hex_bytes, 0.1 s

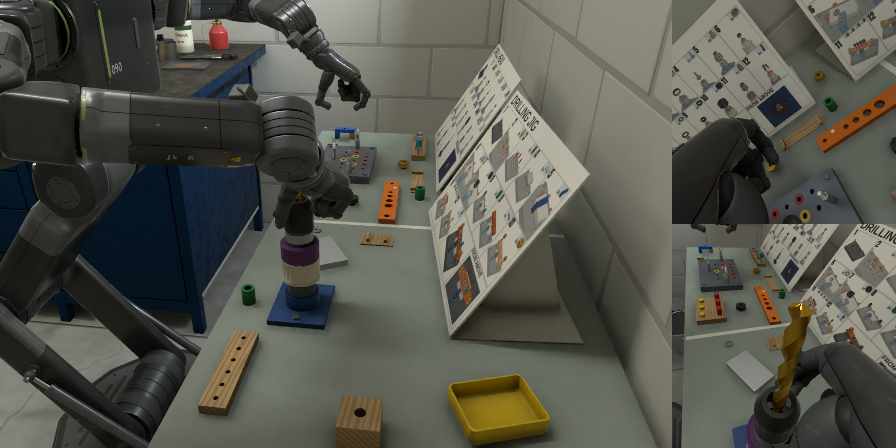R -56 363 738, -33 88 34, 71 0 70, 52, tips 15 13 125, 24 81 126, 6 80 125, -10 40 66, -21 39 60. L 11 362 1261, 0 100 0, -99 0 14, 33, tips 15 -14 108, 16 -80 109, 6 -44 74, -10 -41 66, -22 -40 60. Base. Camera 1334, 0 46 89, 100 1 0

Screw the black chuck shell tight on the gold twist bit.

7FC80A8009248065DF7478008008008008008008008008008008008008008008008007FA803800800800A88800800800800800800800800800800800800800800800800800800
